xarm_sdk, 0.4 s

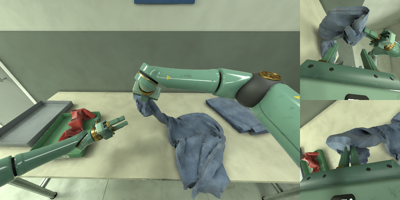R 571 24 1085, 57 10 -82, -15 -96 -22, 6. L 504 137 985, 42 -89 18, -37 1 93, 65. Base. Head 0 37. Camera 152 0 1392, 80 0 -60, 0 -100 0
right.set_servo_cartesian([571.3, 23.5, 1085.2, -165.0, -32.1, -17.0])
right.set_gripper_position(50)
left.set_servo_cartesian([503.9, 137.2, 985.4, 79.1, -18.8, 28.9])
left.set_gripper_position(505)
base.move(0.0, 0.0, 0.0)
head.move(0.1, 37.2)

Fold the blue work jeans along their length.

right.set_servo_cartesian([570.9, 23.6, 1086.0, -165.0, -32.2, -17.0])
right.set_gripper_position(57)
left.set_servo_cartesian([519.3, 140.2, 989.4, 83.1, -32.2, 23.9])
left.set_gripper_position(528)
base.move(0.0, 0.1, 0.0)
head.move(0.0, 37.3)
